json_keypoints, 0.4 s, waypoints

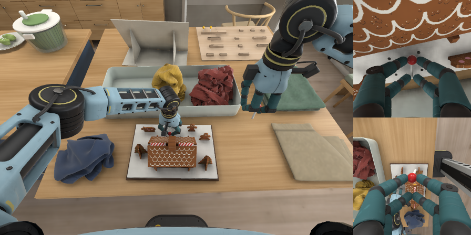R 400 -198 350, 0 0 -100, -100 0 0, 12, tips 19 -14 131, 19 14 130, -19 7 128, -19 -7 129. L 506 26 46, 5 -1 -100, 24 97 0, 14, tips 19 14 131, 19 -15 131, -19 -10 130, -19 10 130. Base. Head 0 55. Camera 127 -1 685, 57 0 -82, 0 -100 0
{"right": {"points": [399.4, -197.7, 470.4, 415.8, -197.9, 350.5, 383.6, -197.9, 350.4], "thumb": [18.6, -13.9, 130.9], "index": [18.6, 14.5, 130.5], "middle": [-18.6, 6.9, 127.9], "ring": [-18.6, -6.8, 128.5]}, "left": {"points": [499.8, 27.5, 165.5, 509.9, 42.7, 45.7, 501.9, 10.1, 45.6], "thumb": [18.6, 14.4, 131.2], "index": [18.6, -15.4, 131.1], "middle": [-18.6, -9.5, 129.7], "ring": [-18.6, 10.1, 129.6]}, "base": [0.0, 0.0, 0.000], "head": [0.001, 0.961]}

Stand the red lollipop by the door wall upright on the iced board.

{"right": {"points": [399.2, -197.5, 470.5, 409.5, -197.9, 350.5, 389.5, -197.9, 350.5], "thumb": [18.6, -7.3, 128.7], "index": [18.6, 5.0, 126.9], "middle": [-18.6, 4.8, 127.0], "ring": [-18.6, -4.9, 127.9]}, "left": {"points": [502.0, 30.4, 198.8, 510.4, 39.0, 79.0, 505.6, 19.6, 79.0], "thumb": [18.6, 11.0, 130.3], "index": [18.6, -9.9, 129.4], "middle": [-18.6, -9.6, 129.8], "ring": [-18.6, 10.3, 129.7]}, "base": [0.1, 0.0, 0.000]}
